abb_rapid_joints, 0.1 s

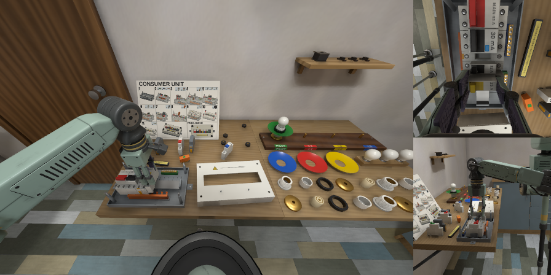R joints -101 101 70 128 69 98 60, 514 199 97, 0 0 -100, 100 -1 0, 44. Torso joints 579. Base. Head 0 42. Camera 240 0 515, 74 0 -67, 0 -100 0
MoveAbsJ [-100.9,100.9,70.0,128.0,69.0,98.4,60.0], vmax, fine, tool0;
g_MoveTo 44.3;
Set_torso [578.7];
Set_base [0.0,0.0,0.0];
Set_head [0.1,42.0];

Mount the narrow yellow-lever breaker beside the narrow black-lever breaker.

MoveAbsJ [-101.0,100.7,70.2,128.2,69.2,98.3,60.1], vmax, fine, tool0;
g_MoveTo 34.8;
Set_base [-0.1,-0.1,0.0];
